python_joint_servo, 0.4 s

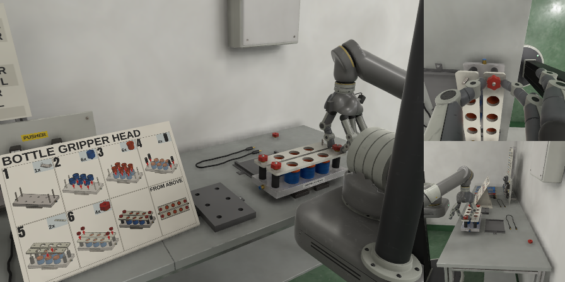R joints 100 95 121 130 -140 156 151, 339 -228 131, 0 0 -100, -100 8 0, 30, tips 0 -29 176, 30 94 176, 0 24 178, -30 94 177. Torso joints 730. Base. Camera -268 625 524, 80 -48 -36, -53 -85 -4
arm.servo_j([1.746, 1.651, 2.104, 2.277, -2.437, 2.722, 2.630])
arm.gripper.move(0.030)
arm.move_thumb(0.000, -0.029, 0.176)
arm.move_index(0.030, 0.094, 0.176)
arm.move_middle(0.000, 0.024, 0.178)
arm.move_ring(-0.030, 0.094, 0.177)
torso.move(0.730)
base.move(0.000, 0.000, 0.000)

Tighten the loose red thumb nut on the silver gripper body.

arm.gripper.move(0.040)
arm.move_thumb(0.000, -0.032, 0.176)
arm.move_index(0.030, 0.113, 0.166)
arm.move_middle(0.000, 0.030, 0.178)
arm.move_ring(-0.030, 0.115, 0.166)
